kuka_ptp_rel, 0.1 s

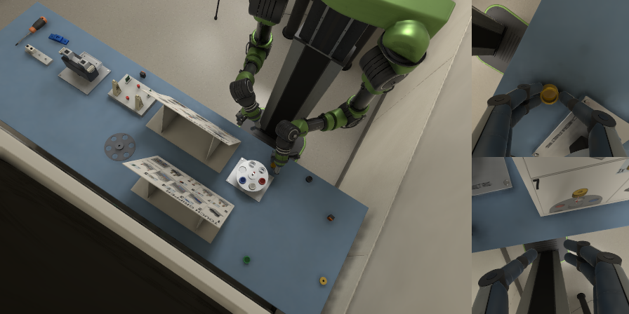R joints -14 -25 140 38 -98 120, 286 -101 91, 0 0 -100, -9 -100 0, 41, tips 0 -29 146, 12 29 146, -12 29 146. L joints -35 -18 123 -36 -86 -119, 355 105 22, 0 0 -100, 88 48 0, 24, tips 0 21 145, 12 -20 147, -12 -21 147. Torso joints 639. Base. Camera 904 68 1328, -34 -10 -93, -54 84 11

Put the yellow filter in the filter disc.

R: GRIP(40.9)
L: GRIP(8.3)
L: SET_thumb({thumb_x 0.0, thumb_y 4.8, thumb_z 0.1})
L: SET_index({index_x 0.0, index_y 1.4, index_z 0.0})
L: SET_middle({middle_x 0.0, middle_y -5.0, middle_z 0.1})
